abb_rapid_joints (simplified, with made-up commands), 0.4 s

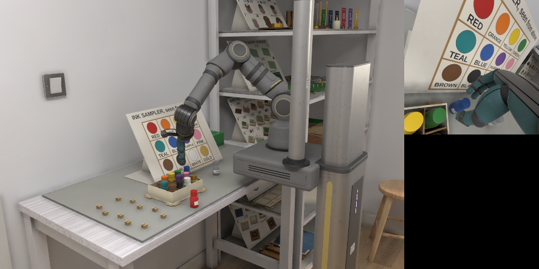R joints -16 41 47 110 -69 75 145, 358 257 108, 0 1 -100, 70 -71 0, 34, tips 12 16 104, 18 63 105, 4 62 105. Torso joints 583. Base. Camera -578 1282 559, 61 -75 -25, -78 -63 -2
MoveAbsJ [-16.1,40.9,47.4,109.8,-68.8,75.2,144.9], v10, fine, tool0;
g_MoveTo 33.9;
Set_thumb [12.3,16.1,104.3];
Set_index [18.2,62.9,105.2];
Set_middle [3.8,62.4,105.0];
Set_torso [583.4];
Set_base [0.0,0.0,0.0];

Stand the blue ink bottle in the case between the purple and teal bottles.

MoveAbsJ [-12.8,39.8,45.0,115.4,-71.6,70.4,146.5], v100, fine, tool0;
g_MoveTo 34.5;
Set_thumb [12.5,15.8,104.3];
Set_index [18.1,62.2,105.3];
Set_middle [3.9,62.4,104.9];
Set_base [0.0,-0.1,0.0];
